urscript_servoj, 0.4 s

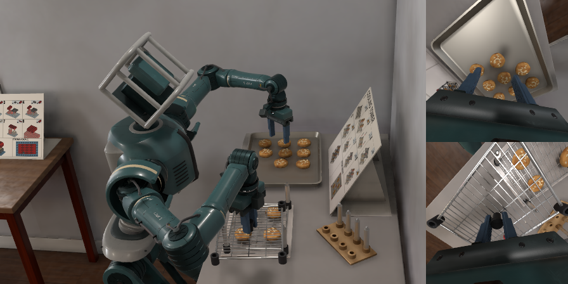R joints 101 55 -83 127 -76 99 -78, 343 -196 173, 0 -1 -100, 47 88 -1, 23. L joints 104 79 -98 112 -85 95 -102, 389 385 128, 0 0 -100, -71 71 0, 67. Torso joints 359. Base. Camera 539 -1399 1127, -19 85 -49, 98 16 -11
servoj([1.7561, 0.9641, -1.4552, 2.2207, -1.3246, 1.7250, -1.3680]) # right
rq_move(202) # right
servoj([1.8173, 1.3787, -1.7090, 1.9475, -1.4877, 1.6508, -1.7876]) # left
rq_move(99) # left
set_torso([0.359])
set_base([0.000, 0.000, 0.0000])

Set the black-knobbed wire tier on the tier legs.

servoj([1.7445, 0.7091, -1.4702, 2.1696, -1.3394, 1.6740, -1.1220]) # right
rq_move(255) # right
servoj([1.8063, 1.3809, -1.7171, 1.9490, -1.4962, 1.6336, -1.7892]) # left
set_torso([0.365])
